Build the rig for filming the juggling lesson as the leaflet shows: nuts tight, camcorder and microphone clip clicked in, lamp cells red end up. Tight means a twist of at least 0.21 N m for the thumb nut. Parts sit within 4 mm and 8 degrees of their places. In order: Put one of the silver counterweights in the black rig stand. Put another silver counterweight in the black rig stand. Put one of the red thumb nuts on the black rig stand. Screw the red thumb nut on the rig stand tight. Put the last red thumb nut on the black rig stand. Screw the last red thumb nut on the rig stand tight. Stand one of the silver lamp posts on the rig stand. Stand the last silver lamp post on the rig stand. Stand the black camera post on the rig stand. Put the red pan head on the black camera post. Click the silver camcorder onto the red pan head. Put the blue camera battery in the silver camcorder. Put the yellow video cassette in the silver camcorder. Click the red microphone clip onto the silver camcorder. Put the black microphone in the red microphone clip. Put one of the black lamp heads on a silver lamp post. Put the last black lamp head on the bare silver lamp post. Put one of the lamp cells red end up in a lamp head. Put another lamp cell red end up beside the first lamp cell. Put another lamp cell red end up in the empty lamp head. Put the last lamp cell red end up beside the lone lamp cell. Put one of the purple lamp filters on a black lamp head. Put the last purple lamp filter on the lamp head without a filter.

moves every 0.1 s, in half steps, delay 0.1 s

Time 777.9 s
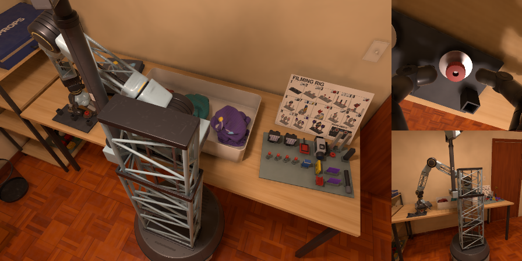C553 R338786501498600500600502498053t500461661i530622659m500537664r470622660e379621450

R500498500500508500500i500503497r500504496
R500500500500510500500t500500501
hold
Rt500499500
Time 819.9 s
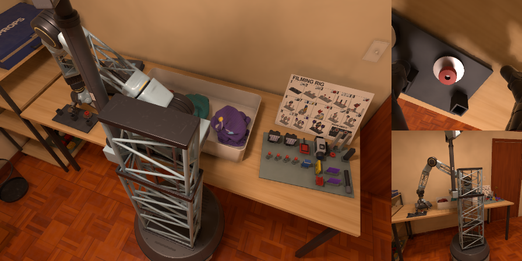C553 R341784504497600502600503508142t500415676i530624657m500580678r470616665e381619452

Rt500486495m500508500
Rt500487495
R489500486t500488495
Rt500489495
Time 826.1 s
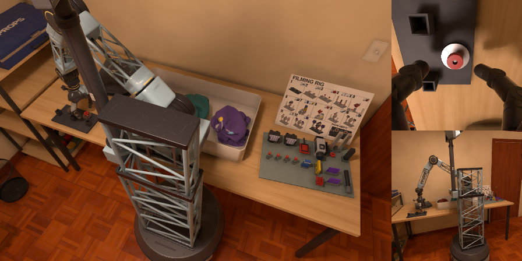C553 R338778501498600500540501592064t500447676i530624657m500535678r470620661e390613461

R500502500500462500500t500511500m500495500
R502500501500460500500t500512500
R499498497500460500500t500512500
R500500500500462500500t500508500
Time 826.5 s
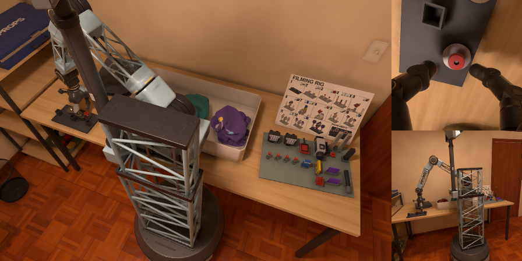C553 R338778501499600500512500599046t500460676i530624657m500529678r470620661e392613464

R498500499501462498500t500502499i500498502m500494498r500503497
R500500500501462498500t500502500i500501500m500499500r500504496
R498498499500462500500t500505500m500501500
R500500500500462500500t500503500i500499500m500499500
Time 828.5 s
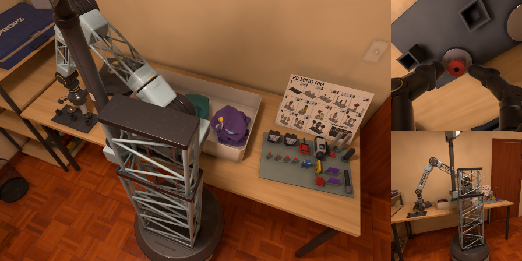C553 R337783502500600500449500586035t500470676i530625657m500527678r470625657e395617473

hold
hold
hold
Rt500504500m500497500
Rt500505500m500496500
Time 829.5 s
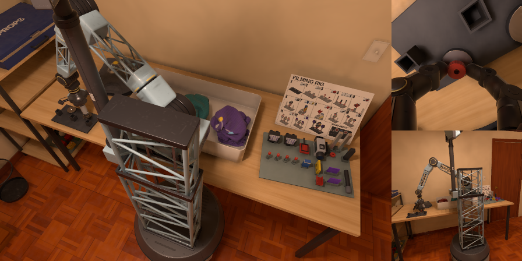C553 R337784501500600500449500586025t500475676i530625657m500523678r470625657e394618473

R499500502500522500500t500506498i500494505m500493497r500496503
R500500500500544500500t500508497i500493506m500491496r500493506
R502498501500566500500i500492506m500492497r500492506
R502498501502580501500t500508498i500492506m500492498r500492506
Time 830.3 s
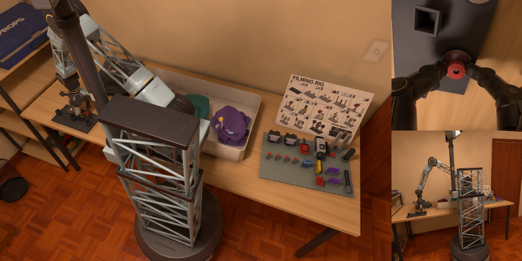C553 R337784501499600501528500596023t500475676i530609669m500521678r470610668e388617464

R502500501500584500500i500492505r500493504
R500500500502584501500i500492504r500493504
R500500500502584501500i500493503r500493504
R500500500500584500500i500494503
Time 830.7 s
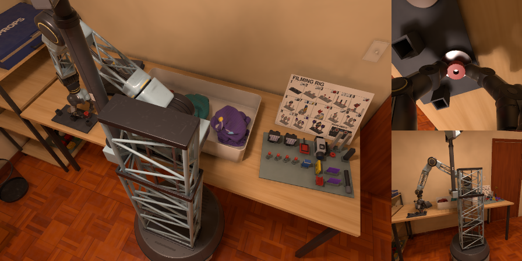C553 R337784501499600501578500563022t500475676i530599674m500521678r470601673e383618456

R500500500500584500500t500508497r500495503
R500500500501584498500
R502500501501584498500
R502498501500574500500
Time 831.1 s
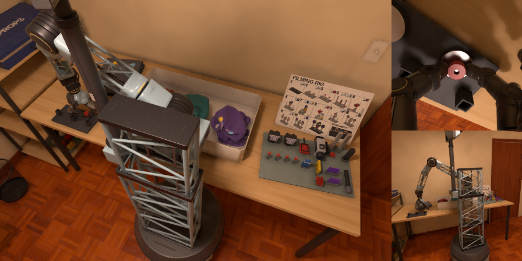C553 R337784501500600501600500507022t500476676i530595676m500522678r470595676e378620447

R502498501502556501500
R502498501500534500500
R502498501501516498500
hold
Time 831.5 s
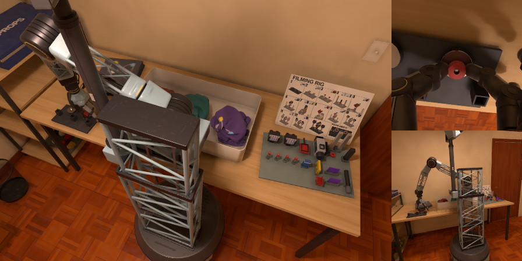C553 R337784501500600501596500471022t500476676i530595677m500522678r470595676e375622442

hold
R501500498t500505499m500493498
R501500498500494500500t500502499m500498499
R499500497500480500500t500499500m500501500
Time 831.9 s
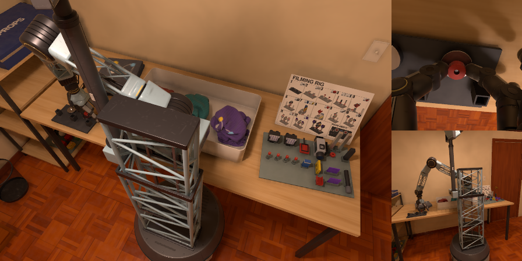C553 R337784501501600501595500470023t500476676i530595677m500522678r470595676e374623441

R501500498500462500500
R501500498500436500500t500499500m500501500
R500500500500414500500t500499500
R500500500498404499500t500497500m500503500
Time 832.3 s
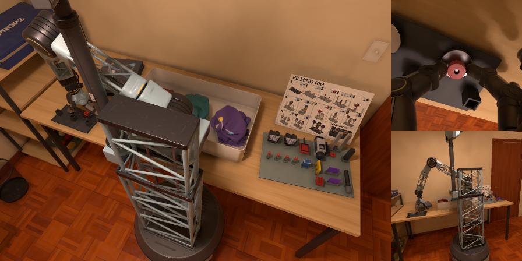C553 R337784501501600502600499504026t500474676i530595677m500524678r470595676e376621444

R500498500498404499500t500496500m500504500
R500498500499404502500i500502499r500502499
R501498503499404502500i500516491r500515492
R502500501498404499500i500520488r500519489
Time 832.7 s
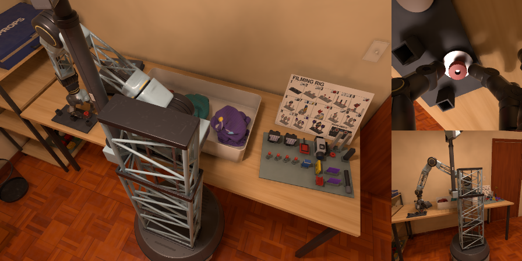C553 R337784501499600502574499567033t500471676i530596676m500527678r470596676e382619453

R502500501498404499500i500519488r500518488
R500500500500404500500i500514490r500515489
R500498500499404502500i500510492r500511491
R499498497498404499500i500507495r500507494
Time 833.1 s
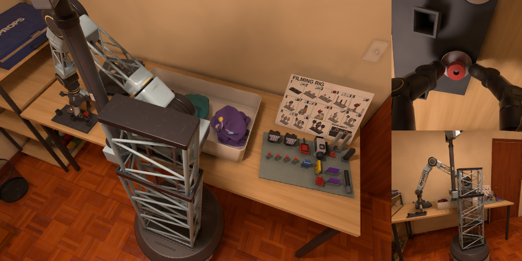C553 R337784501499600501513499599034t500470676i530619662m500528678r470619661e387618463

R501500498498408499500r500504497
R502500501498426499500i500502498
R502498501499448502500
R502498501499472502500
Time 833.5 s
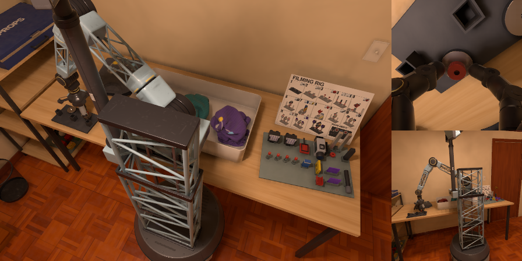C553 R337784501500600500455500589034t500470676i530624657m500528678r470625657e393618471

hold
hold
hold
Rt500504500m500497500
Rt500506500m500495500
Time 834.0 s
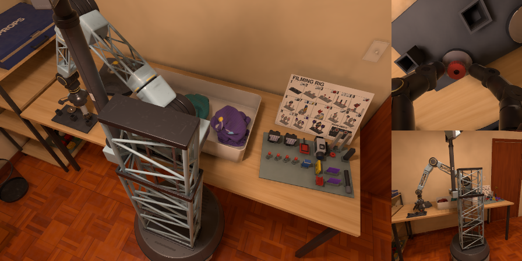C553 R337784501499600500448500586034t500470676i530624657m500528678r470625657e394618473

Rm500495500
Rt500506500m500495500
Rt500501500m500495500
Rt500503499i500500501m500497499
Rt500506498i500497503m500493497r500497502
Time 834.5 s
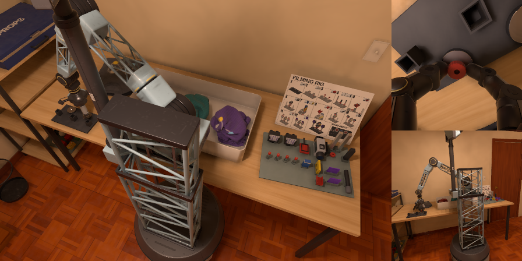C553 R337784501499600499449500586025t500475677i530624657m500523679r470625657e394618473

Rt500508497i500493506m500490496r500492507
R500500500500510500500i500493506
R500498500500526500500t500508498i500492506m500490497r500492506
R500498500500552500500i500492506r500492506
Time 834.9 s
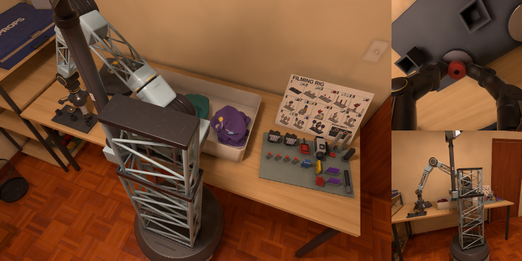C553 R337784501499600499453500588023t500476676i530618662m500522678r470618663e394618473

R500500500500576500500i500492506r500492506
R499500497500592500500i500492505r500492505
R499498497501596498500i500492505r500494504
R501498498501596498500i500492505
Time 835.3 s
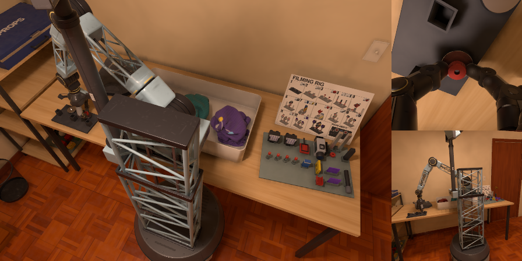C553 R337784501499600500506500600023t500476676i530608670m500523678r470607671e390617467

R500500500502596501500i500492505r500496502
R500498500502596501500
R498498499502596501500
R498498499500596500500i500499500m500489496r500496502
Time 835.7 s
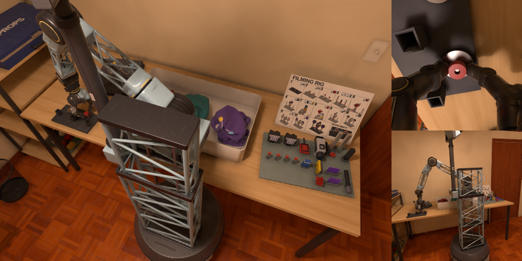C553 R337784501499600501569500573023t500477676i530600675m500523678r470603673e384618457

R500498500500596500500
R501498498501596498500
R501498498501596498500i500498501m500488496r500497501
R501500498500584500500
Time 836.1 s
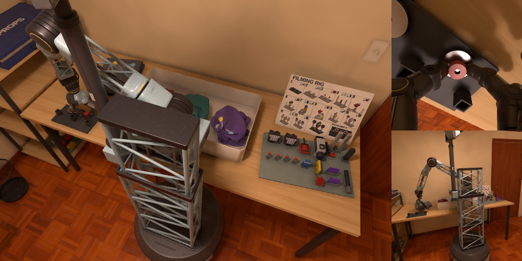C553 R337784501500600501599500512023t500477676i530599675m500523678r470599675e378620448

R501500498502564501500i500497501r500497501
R501500498502540501500
R501500498500518500500
hold
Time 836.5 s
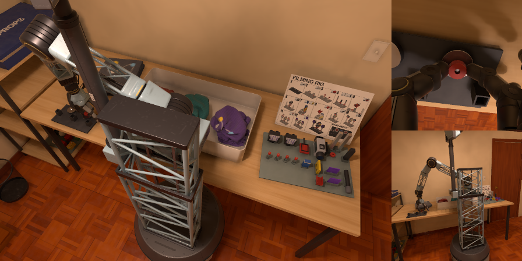C553 R337784501500600502596500471023t500477676i530595676m500523678r470596676e375623441

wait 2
Rt500503499m500494499
Rt500499500m500499500
Rm500501500
hold
Rt500499500m500501500
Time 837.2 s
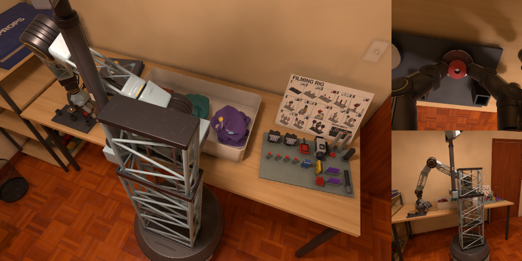C553 R337784501500600501596500471026t500475676i530595676m500524678r470596676e375623441

R502500501m500501500
Rt500494500i500502499m500505500r500502499
Ri500515492m500506499r500515492
Ri500517491m500506499r500519489
Rt500498499i500516490m500502500r500518488
R500500500500490500500i500514489m500499500r500514489
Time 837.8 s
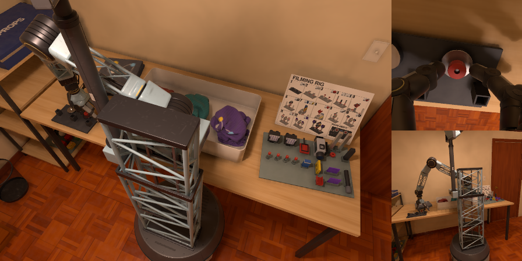C553 R337784501500600501596500471036t500470677i530608670m500530678r470608669e375623441

R500500500500474500500i500512491r500510492
R502500501500450500500i500509493m500498500
R502500501500424500500r500503497
R502500501500408500500r500502499
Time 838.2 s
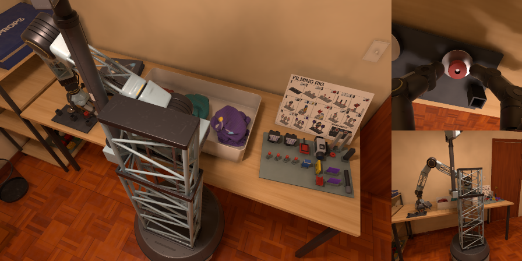C553 R337784501500600501599500489036t500469676i530623658m500529678r470623658e376622444

R500500500500404500500
R501498498500404500500
R503498499500404500500
R502498501498404499500
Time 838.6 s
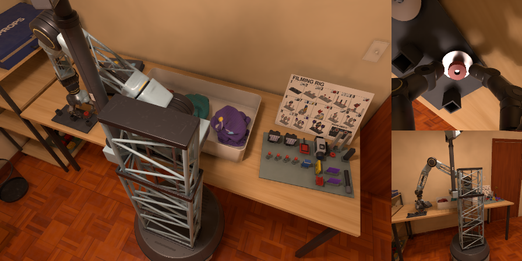C553 R337784501500600502584499554036t500469676i530625657m500528678r470625657e381619452

R500498500498404499500
R500498500500406500500
R501500498499406502500
R500500500497404501500
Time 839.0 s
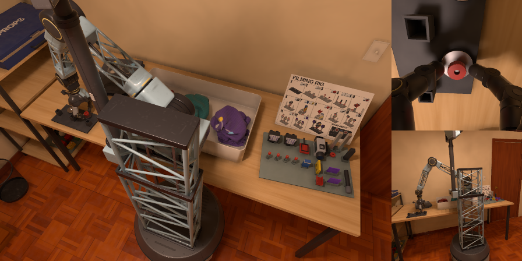C553 R337784501500600501531499595036t500469676i530625657m500528678r470625657e387618461

R502500501498404499500
R500498500500416500500
R501498498500436500500
R500498500500460500500
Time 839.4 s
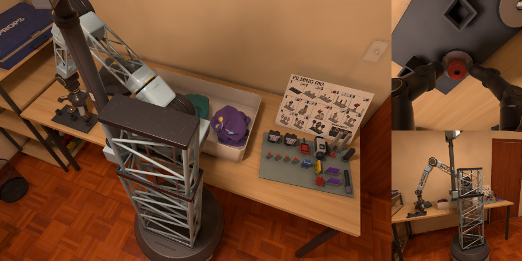C553 R337784501499600500465500594036t500469676i530625657m500528678r470625657e392618470

R500500500498482499500
hold
hold
hold
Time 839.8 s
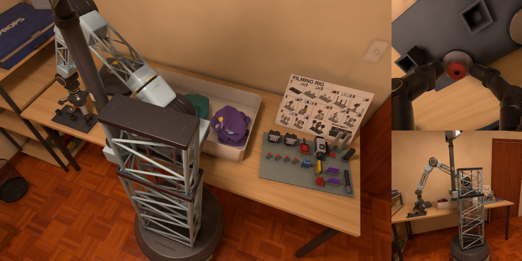C553 R337784501500600500448500585036t500469676i530625657m500528678r470625657e394618473

Rt500503500m500497500
Rt500504500m500496500
Rt500504500m500496500
Rt500504500m500496500
Rt500504500m500496500
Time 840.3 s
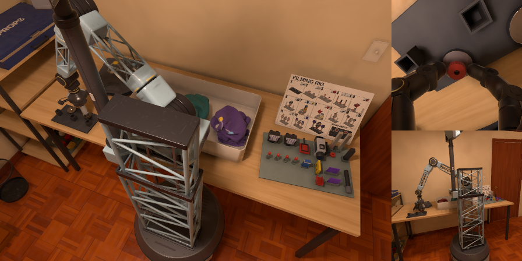C553 R337784501500600499448500586028t500473676i530625657m500524678r470625657e394618473

Rt500504500m500496500
Rt500501500m500499500
Rt500503499i500499501m500495498r500498502
Rt500505498i500494505m500490497r500494505
Rt500506498i500491508r500493506
R501498498500510500500t500506498m500490497r500492506
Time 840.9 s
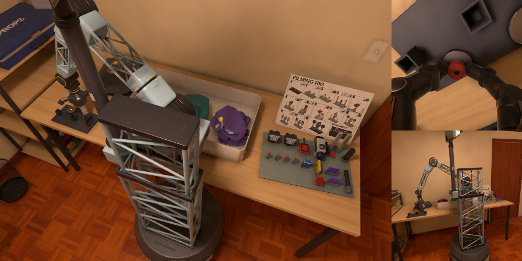C553 R337784501500600499448500586024t500475676i530621660m500522678r470621660e394618473

R501498498500528500500i500492506m500490497r500492506
R501500498500552500500i500492506r500492506
R501500498502576501500i500492505r500492505
R501498498502590501500i500494504r500492505
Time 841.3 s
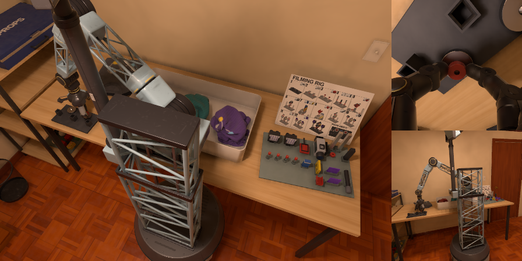C553 R337784501499600500472500596023t500476675i530611668m500522678r470611668e392618470

R501498498500596500500r500492505
R501500498500596500500i500495503r500492505
R503500499500596500500
R501500498502596501500
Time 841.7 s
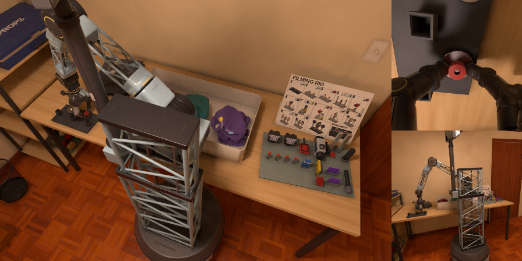C553 R337784501499600500539500592023t500476675i530605672m500522678r470601674e387618462

R501500498500598500500
R501500498500598500500
R501500498501596498500i500498501
R501500498501596498500
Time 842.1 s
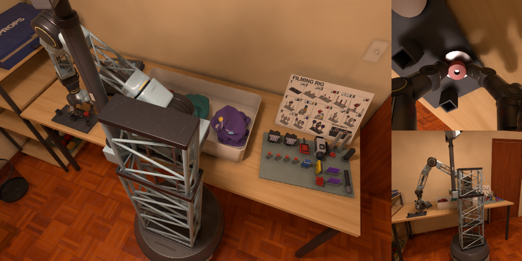C553 R337784501499600501589500545023t500476675i530603673m500522678r470599675e381619453

R501500498502596501500
R501498498502584501500
R501498498500566500500
R500498500500540500500
